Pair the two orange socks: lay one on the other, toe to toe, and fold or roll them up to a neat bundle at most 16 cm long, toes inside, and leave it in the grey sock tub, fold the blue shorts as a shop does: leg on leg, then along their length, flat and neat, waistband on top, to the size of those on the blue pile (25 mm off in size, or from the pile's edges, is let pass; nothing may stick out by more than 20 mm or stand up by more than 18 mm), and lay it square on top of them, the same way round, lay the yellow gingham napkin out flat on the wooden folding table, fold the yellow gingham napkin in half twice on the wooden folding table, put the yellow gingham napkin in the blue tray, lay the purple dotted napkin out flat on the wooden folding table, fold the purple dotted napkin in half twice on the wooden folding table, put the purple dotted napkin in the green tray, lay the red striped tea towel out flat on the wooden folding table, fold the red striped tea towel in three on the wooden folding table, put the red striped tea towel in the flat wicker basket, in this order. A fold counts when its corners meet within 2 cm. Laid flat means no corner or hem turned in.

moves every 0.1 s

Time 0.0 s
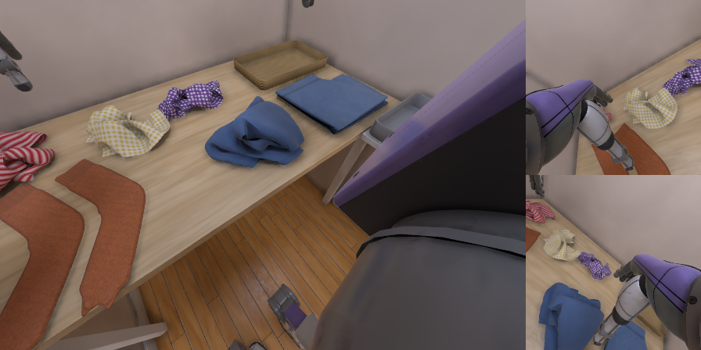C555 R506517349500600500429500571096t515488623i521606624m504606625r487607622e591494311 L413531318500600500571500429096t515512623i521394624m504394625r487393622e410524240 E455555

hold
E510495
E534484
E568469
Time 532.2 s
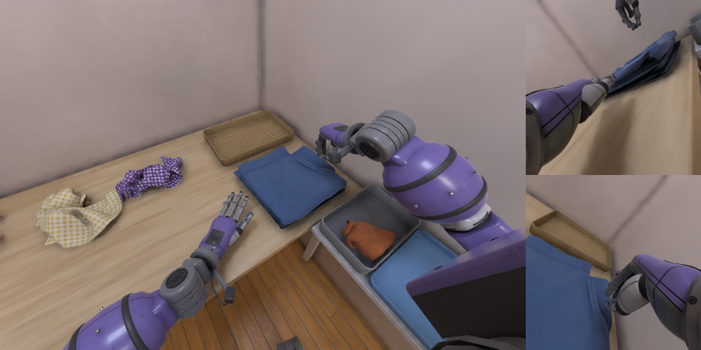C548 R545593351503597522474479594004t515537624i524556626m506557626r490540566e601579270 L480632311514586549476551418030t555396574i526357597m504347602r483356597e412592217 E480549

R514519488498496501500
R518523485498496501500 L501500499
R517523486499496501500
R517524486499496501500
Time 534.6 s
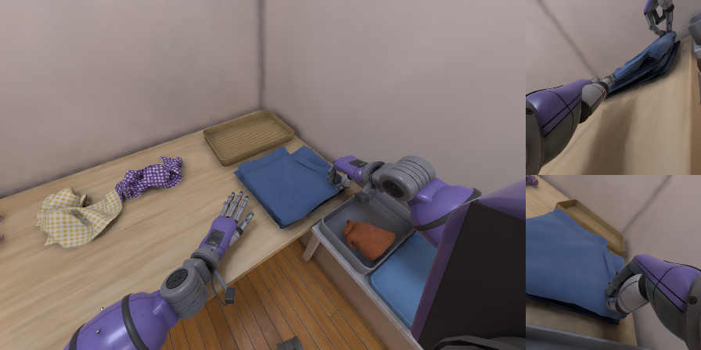C548 R556611340498598518464483592005t515538624i524558626m507558626r490540566e608578248 L481632311514586549476551418030t555396574i526357597m504347602r483356597e412592217 E480549

R485490489t500499500m499499499
R482497488
R487505491
R496511497
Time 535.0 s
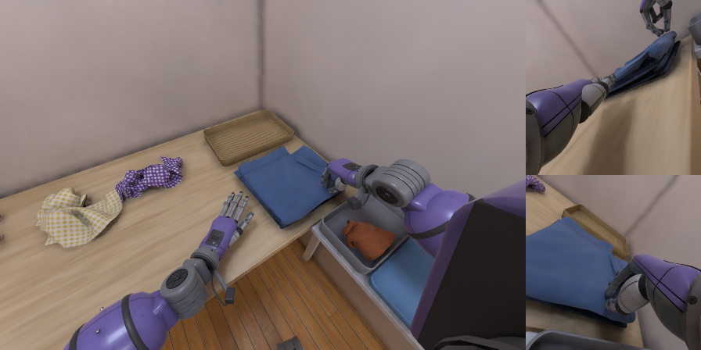C548 R550611335498598518464483592004t515537624i524557626m506556625r490540566e606581247 L481632311514586549476551418030t555396574i526357597m504347602r483356597e412592217 E480549

R500513499
R500513500
R500513500
R500512500
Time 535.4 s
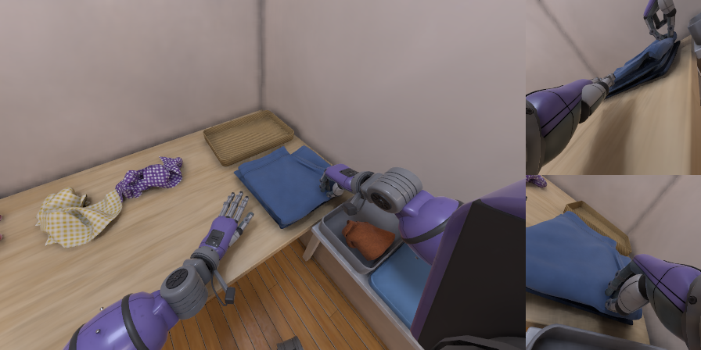C548 R550616336498598518464483592004t515537624i524556626m506556625r490540566e605582245 L481632311514586549476551418030t555396574i526357597m504347602r483356597e412592217 E480549

R500509500
R501506500
R501505500t500501500i499500499
hold
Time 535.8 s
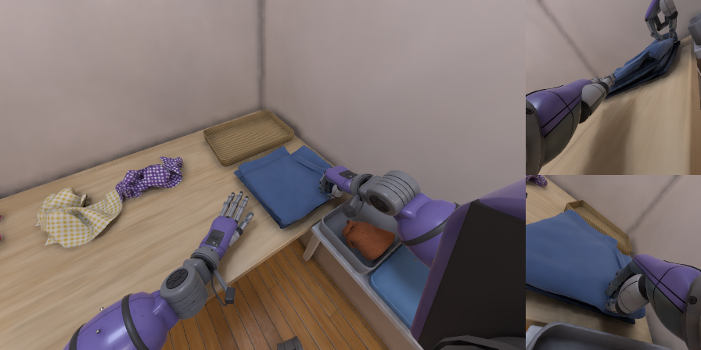C548 R550618336498598518464482592005t514536625i523556625m506555625r490540566e605583245 L481632311514586549476551418030t555396574i526357597m504347602r483356597e412592217 E480549

hold
Rm501502501
Rt501502500
Rt501502499
Ri501499501
Rt501502499m500502501
R501501501
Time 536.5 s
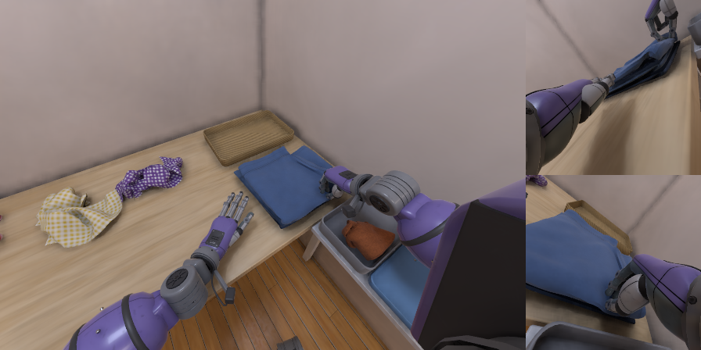C548 R550618336498598519464482592004t515537624i524556626m507556625r490540566e605583245 L481632311514586549476551418030t555396574i526357597m504347602r483356597e412592217 E480549

R501493500t501502500
R500484499
R496481496
R492482493t500499500
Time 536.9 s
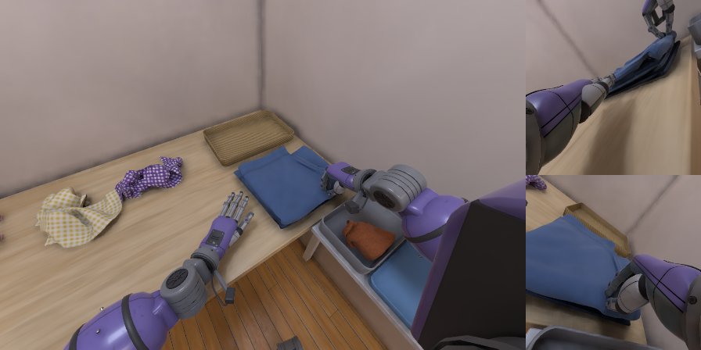C548 R550612335498598518464483592003t516539624i524556626m507557626r490540566e606581246 L481632311514586549476551418030t555396574i526357597m504347602r483356597e412592217 E480549

R486489489m500499499
R482497488
R487505492
R495510497
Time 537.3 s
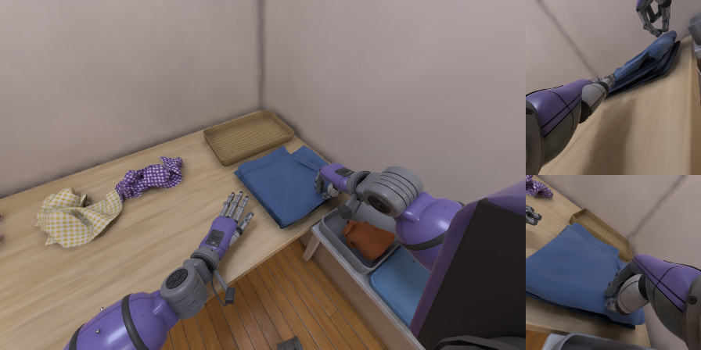C548 R544610330499598518464483592003t515538624i524556626m507556625r490540566e603584246 L481632311514586549476551418030t555396574i526357597m504347602r483356597e412592217 E480549

R500513499
R501514500
R500513500
R500512499
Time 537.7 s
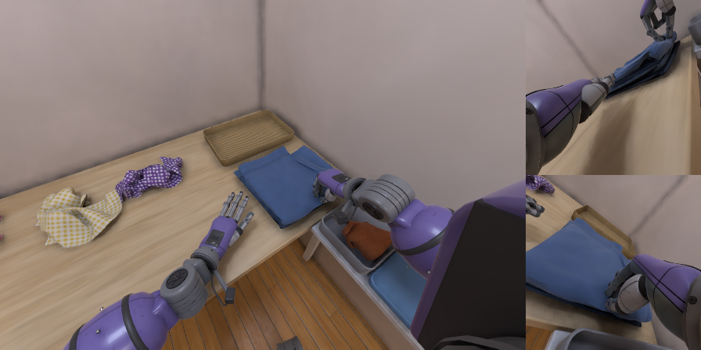C548 R544616330498598518464483592003t515538624i524556626m507556625r490540566e602585243 L481632311514586549476551418030t555396574i526357597m504347602r483356597e412592217 E480549

R500509500
R500506500i499501499
Rt500498501
hold
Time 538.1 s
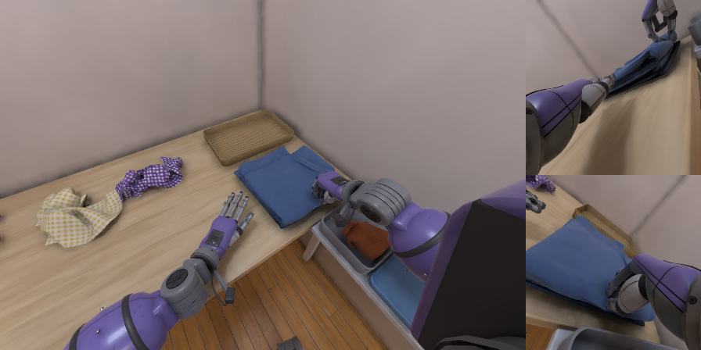C548 R544618330498598518464482592003t515538624i523556625m507556625r490540566e602586243 L481632311514586549476551418030t555396574i526357597m504347602r483356597e412592217 E480549

hold
Rm499500501
R501503500
Ri501500501
Rt500498500
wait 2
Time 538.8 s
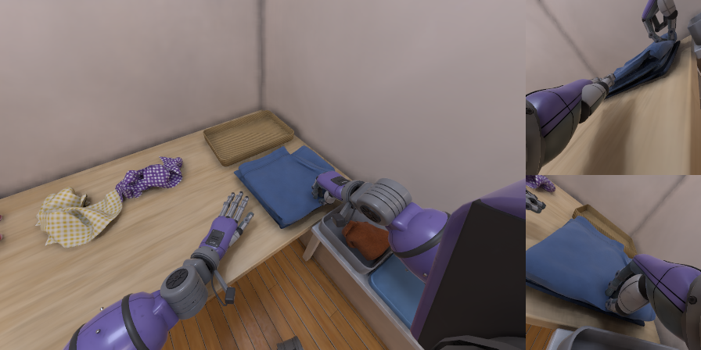C548 R544618331498598519464482592004t515537624i524556625m506556626r490540566e602586243 L481632311514586549476551418030t555396574i526357597m504347602r483356597e412592217 E480549

R500499500m501501500
R500494499
R500487500
R500481500t500501500
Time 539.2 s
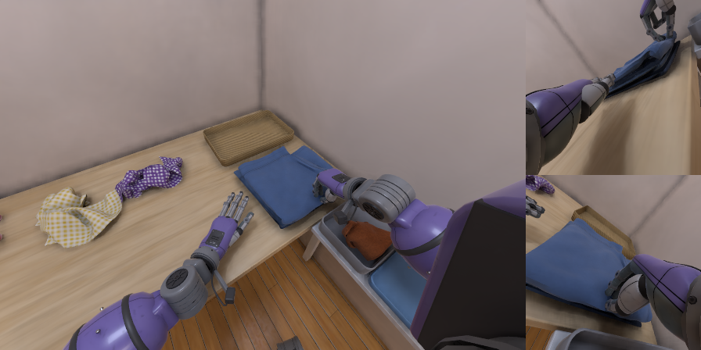C548 R544614330498598518464482592005t515536624i524556626m507557626r490540566e602585244 L481632311514586549476551418030t555396574i526357597m504347602r483356597e412592217 E480549

R500478500m500499500
R500479500
R500483500
R500487501
